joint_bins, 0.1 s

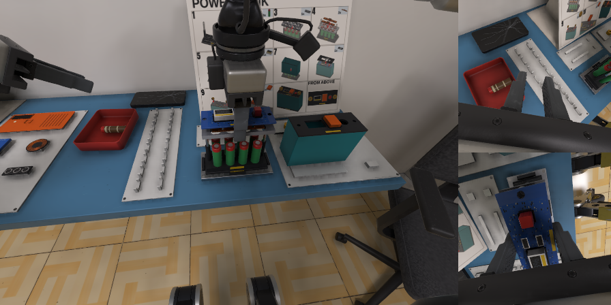R joints 113 25 -94 105 -68 90 -11, 377 -51 117, 0 0 -100, -100 -1 0, 50. L joints 106 77 -85 120 -77 59 0, 452 221 174, 52 -51 -68, -70 -71 0, 25. Torso joints 280. Base. Camera 119 -8 328, 67 -7 -74, -11 -99 0

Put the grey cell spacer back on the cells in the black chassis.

127 128 127 129 127 127 128 94 128 128 128 128 128 128 128 57 128 128 128 128
